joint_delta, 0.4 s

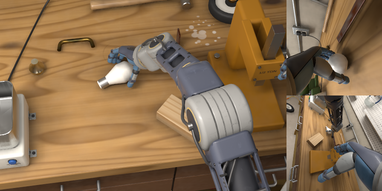R joints -1 -44 -30 139 -6 47 -25, 381 -260 276, 0 0 -100, 100 0 0, 81, tips 13 -10 103, 18 89 104, 3 89 105, -11 90 102. L joints -32 55 5 73 -65 31 49, 815 -189 33, 19 38 -91, -89 46 0, 75, tips 13 4 104, 18 -83 105, 3 -83 105, -10 -84 102. Torso joints 555. Camera 342 368 1082, 31 -43 -85, -80 -60 1

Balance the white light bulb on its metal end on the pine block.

L500501500498501501499480t500487500i500510500m500511500r500514500
